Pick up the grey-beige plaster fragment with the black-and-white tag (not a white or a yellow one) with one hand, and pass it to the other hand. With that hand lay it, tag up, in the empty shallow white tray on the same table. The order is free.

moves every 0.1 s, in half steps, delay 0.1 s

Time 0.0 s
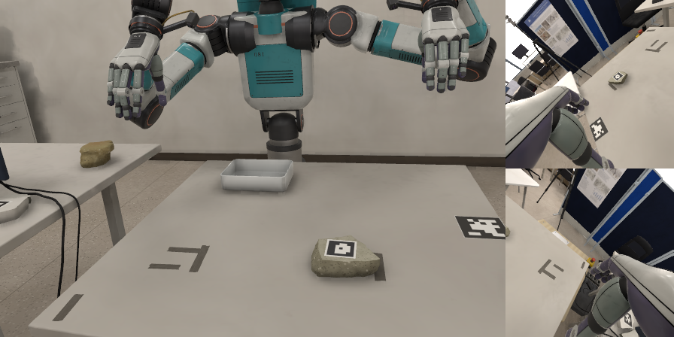C520 R450532442500600500473500404093t515490622i521603619m504605623r487605619l472601598e425543512 L585530446501600500526500597093t515510622i521397619m504395623r487394619l472398598e641530516

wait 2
Li501500500r500508502l500502501
Li502500500m501500500r500536501l501519507
Li502500500m502500500r501558485l504543503
Lr503561464l509560482
Lr504539462l509549468
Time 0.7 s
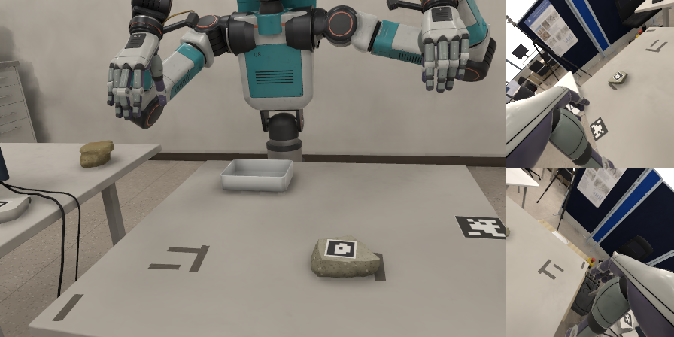C520 R450532442500600500473500404093t515490622i521603619m504605623r487605619l472601598e425543512 L585530446501600500526500597093t515510622i523397619m505395623r487429620l473418605e641530516

Lr503516472l507526470
Lr501503489l503508483
Lr500501495l502501495
Lr500501497l501500498
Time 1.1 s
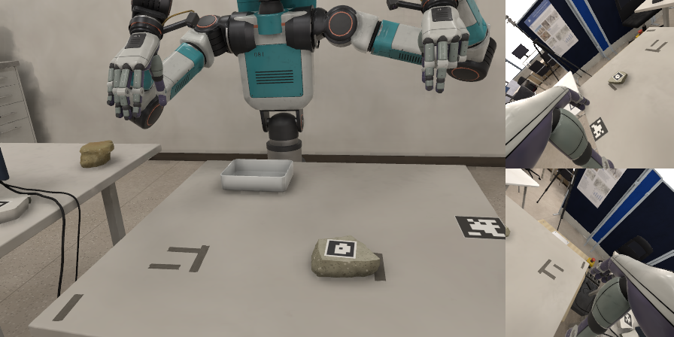C520 R450532442500600500473500404093t515490622i521603619m504605623r487605619l472601598e425543512 L585530446501600500526500597093t515510622i523397619m506395623r491468581l481467573e641530516

Ri501500500r500493502l500498501
Ri502500500m501500500r500464501l501481507
Ri502500500m502500500r501442485l504457503
Rm502500500r503439464l509440482
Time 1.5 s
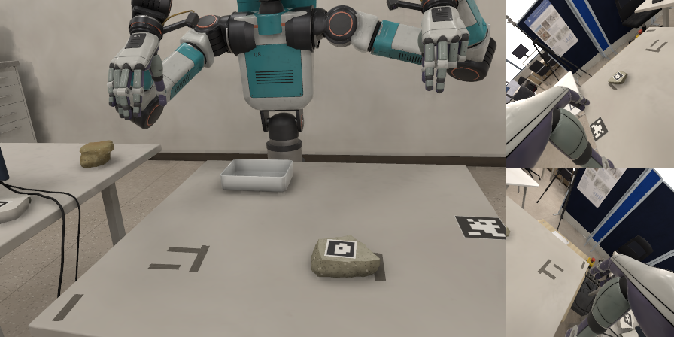C520 R450532442500600500473500404093t515490622i523603619m504605623r487583623l472591603e425543512 L585530446501600500526500597093t515510622i523397619m506395623r491468579l482467571e641530516

Rr504461462l509451468
Rr503484472l507474470
Rr501497489l503492483
Rr500499495l502499495
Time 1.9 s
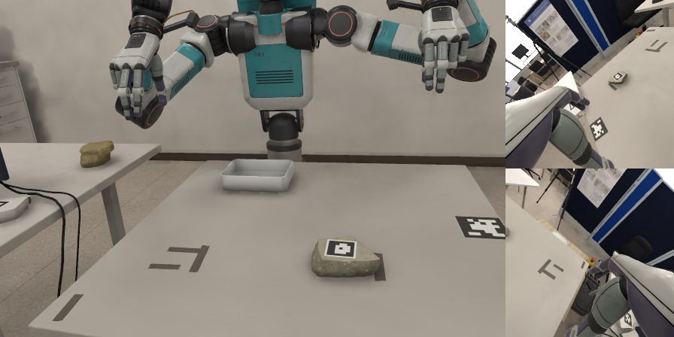C520 R450532442500600500473500404093t515490622i523603619m506605623r491532582l481533575e425543512 L585530446501600500526500597093t515510622i523397619m506395623r491468579l482467571e641530516

Rr500499497l501500498 L499500499
L496502493500500503500
L490504484500498506500
L482508476500496506500
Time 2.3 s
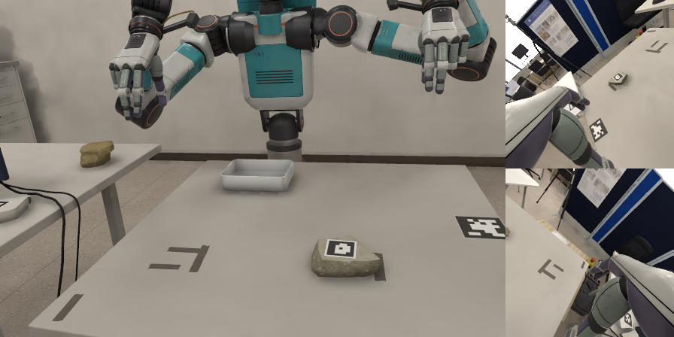C520 R450532442500600500473500404093t515490622i523603619m506605623r491532579l482533571e425543512 L584531445499600500526500597093t515510622i523397619m506395623r491468579l482467571e641529516

L475512466500496508500
L470514459501496513500
L466518452501494513500
L462522448500494514500
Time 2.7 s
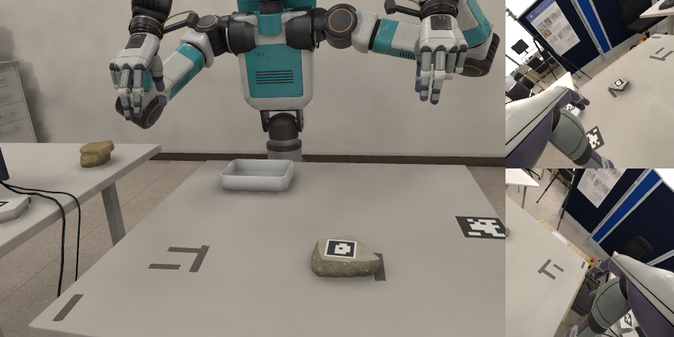C520 R450532442500600500473500404093t515490622i523603619m506605623r491532579l482533571e425543512 L579534436492600501522501597093t515510622i523397619m506395623r491468579l482467571e640526512

R499498501 L458526443500494517500
L456530442500492520500
L456532439501492521500
L456534439501492521500
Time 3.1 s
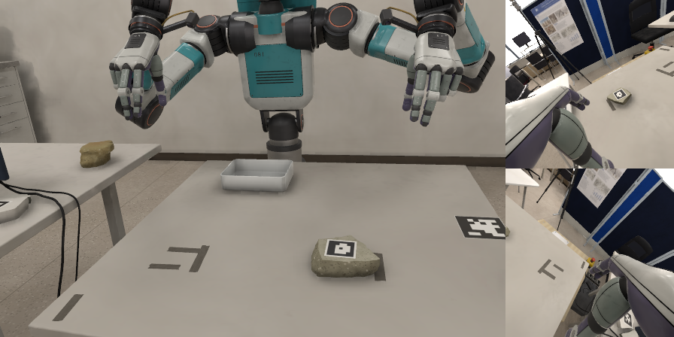C520 R450532442500600500473500404093t515490622i523603619m506605623r491532579l482533571e425543512 L569540423479598502517502599093t515510622i523397619m506395623r491468579l482467571e632534503

L455536440500492520500
L456538445500490520500
L458540449500490523500
L459540450500490523500
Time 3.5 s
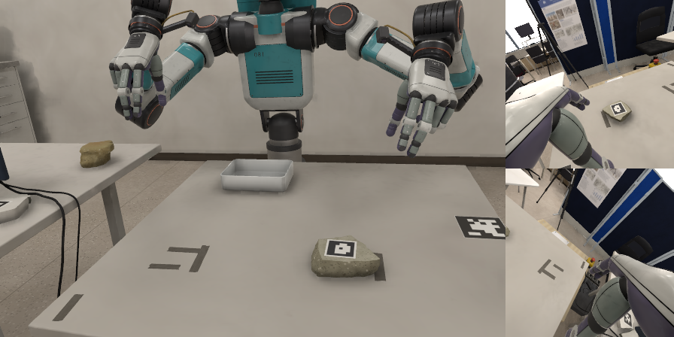C520 R450532442500600500473500404093t515490622i523603619m506605623r491532579l482533571e425543512 L560547412466594502511502599093t515510622i523397619m506395623r491468579l482467571e621543495

L463542452501492521500
L466542455501492521500
L469542460501490521500
L472544463500490520500
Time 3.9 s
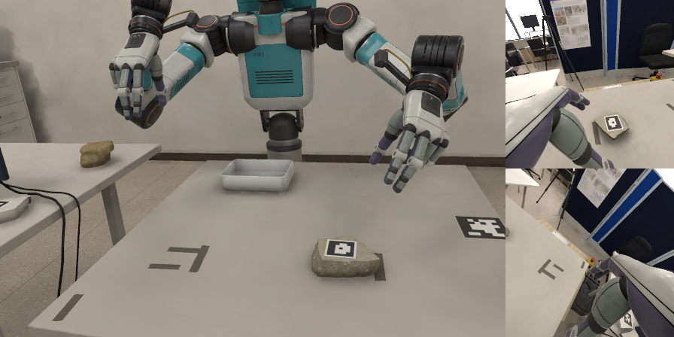C520 R450532442500600500473500404093t515490622i523603619m506605623r491532579l482533571e425543512 L550557400449586500504502600093t515510622i523397619m506395623r491468579l482467571e611550492

L476544467501492518500
L477540472500492517500
L479534476500492514500
L482532482501494513500
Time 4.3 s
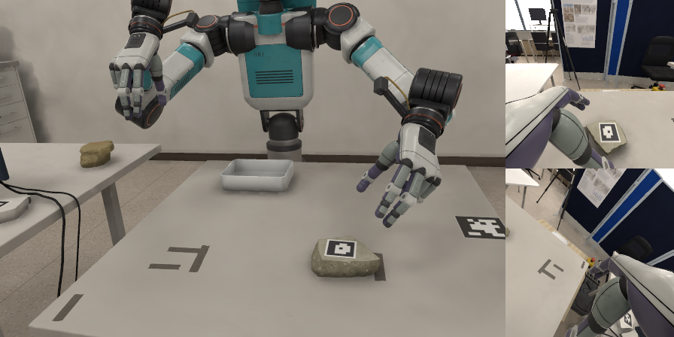C520 R450532442500600500473500404093t515490622i523603619m506605623r491532579l482533571e425543512 L544566392437578498497501600093t515510622i523397619m506395623r491468579l482467571e604556491

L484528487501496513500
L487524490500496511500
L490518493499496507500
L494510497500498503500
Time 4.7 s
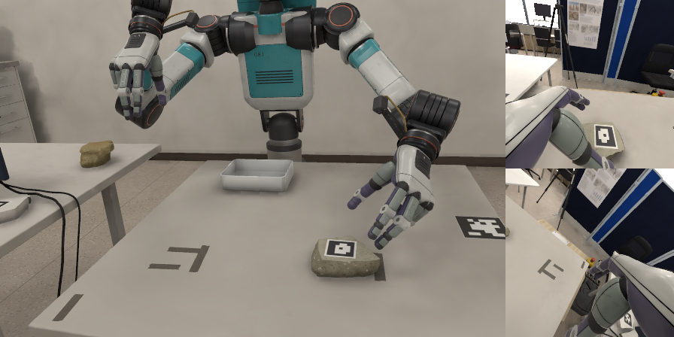C520 R450532442500600500473500404093t515490622i523603619m506605623r491532579l482533571e425543512 L540572389431572496494500600093t515510622i523397619m506395623r491468579l482467571e599560491

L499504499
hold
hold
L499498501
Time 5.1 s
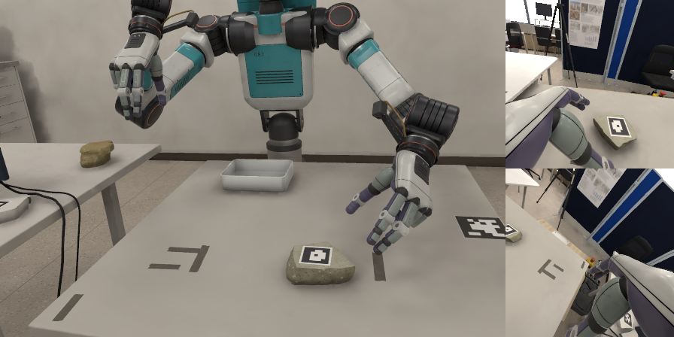C520 R450532442500600500473500404093t515490622i523603619m506605623r491532579l482533571e425543512 L540573389430572496494500600093t515510622i523397619m506395623r491468579l482467571e598560491

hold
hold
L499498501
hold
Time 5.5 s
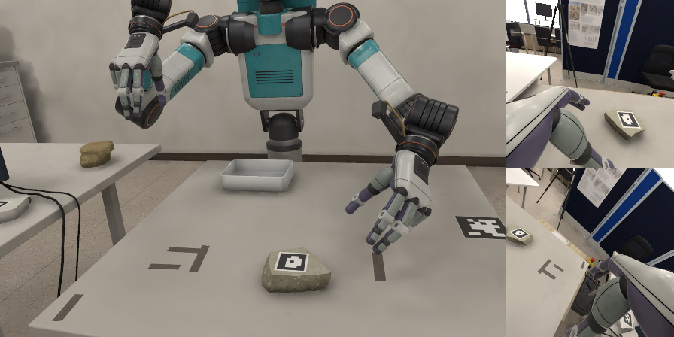C520 R450532442500600500473500404093t515490622i523603619m506605623r491532579l482533571e425543512 L540573389430572496494500600093t515510622i523397619m506395623r491468579l482467571e598560491

hold
hold
L490498499500498500500
L477498494
L462500487499498501500
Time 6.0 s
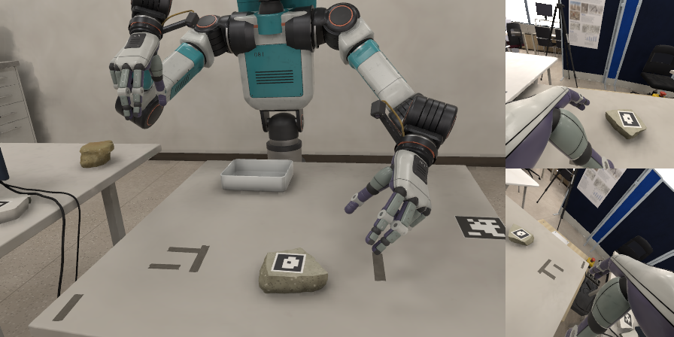C520 R450532442500600500473500404093t515490622i523603619m506605623r491532579l482533571e425543512 L539573389430572495493500600093t515510622i523397619m506395623r491468579l482467571e597561491

L453504481
L448506481500496500500
L448508481
L453510484500496500500
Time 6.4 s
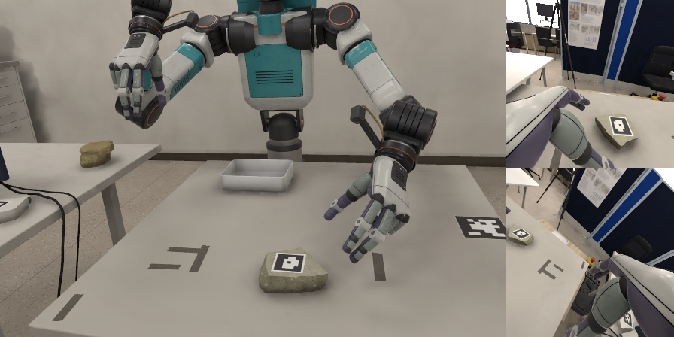C520 R450532442500600500473500404093t515490622i523603619m506605623r491532579l482533571e425543512 L529574385430571494491500600093t515510622i523397619m506395623r491468579l482467571e589561488

L460514489500496500500
L469514494499496501500
R501498501 L479512499499496501500
L487512499
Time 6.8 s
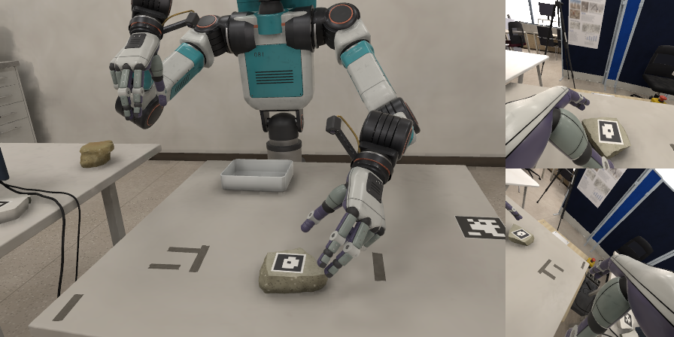C520 R450532442500600500473500404093t515490622i523603619m506605623r491532579l482533571e425543512 L520577382430571492489500599093t515510622i523397619m506395623r491468579l482467571e582561485

L490508499
hold
hold
hold
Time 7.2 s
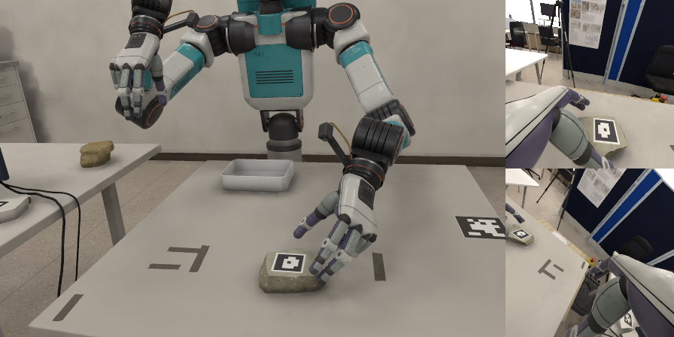C520 R450532442500600500473500404093t515490622i523603619m506605623r491532579l482533571e425543512 L518579382430571491488500599093t515510622i523397619m506395623r491468579l482467571e580562485

hold
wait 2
L506500500
hold
hold
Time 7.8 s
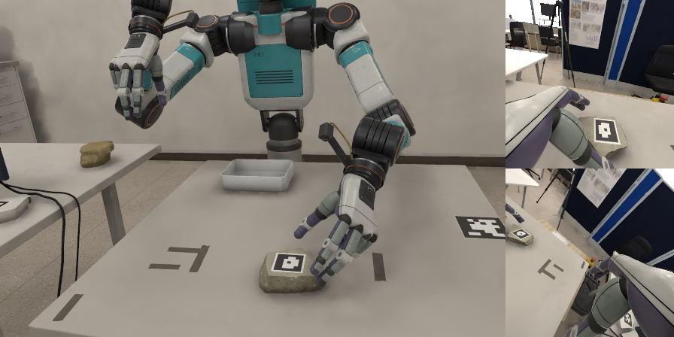C520 R450532442500600500473500404093t515490622i523603619m506605623r491532579l482533571e425543512 L518579382430571491488500599093t515510622i523397619m506395623r491468579l482467571e580562485

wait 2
L499500501
L499502501
L496506501
L496508501
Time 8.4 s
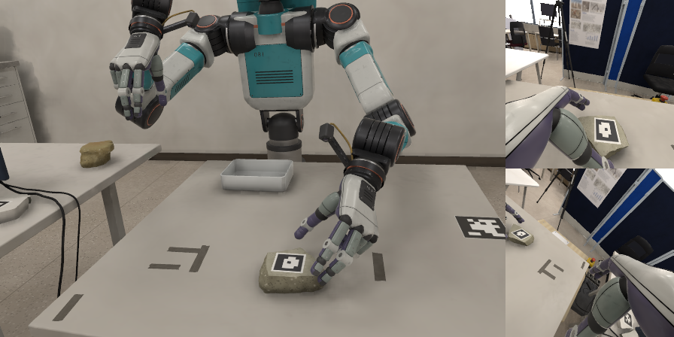C520 R450532442500600500473500404093t515490622i523603619m506605623r491532579l482533571e425543512 L518580382430571491488500599093t515510622i523397619m506395623r491468579l482467571e580562486

L496510501
L497510500
L494508500
L494506503
